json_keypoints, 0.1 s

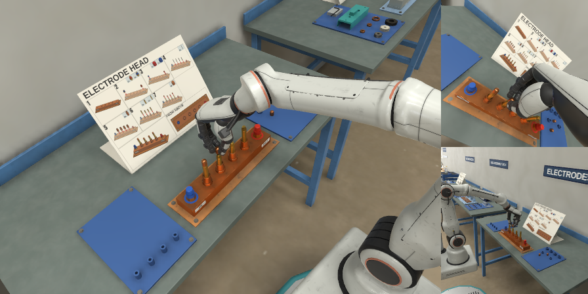R 557 74 141, 1 0 -100, 99 13 1, 5, tips 22 51 177, 34 77 178, 9 78 178, -15 60 80, -31 59 73. Base. Camera 46 449 826, 54 -41 -73, -66 -75 -7
{"arm": {"points": [555.8, 73.6, 261.3, 543.9, 72.0, 141.2, 569.1, 75.2, 141.4], "thumb": [21.7, 50.9, 176.6], "index": [33.9, 77.2, 178.3], "middle": [8.6, 78.1, 178.2], "ring": [-14.6, 60.2, 79.6], "little": [-31.3, 59.2, 72.5]}, "base": [0.0, 0.0, 0.000]}

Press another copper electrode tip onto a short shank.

{"arm": {"points": [555.9, 72.9, 261.5, 546.7, 71.9, 141.4, 566.5, 74.5, 141.6], "thumb": [21.6, 58.0, 174.5], "index": [32.9, 72.8, 176.3], "middle": [8.3, 74.6, 175.9], "ring": [-14.9, 60.5, 79.2], "little": [-30.8, 59.2, 72.5]}, "base": [0.1, -0.2, 0.000]}
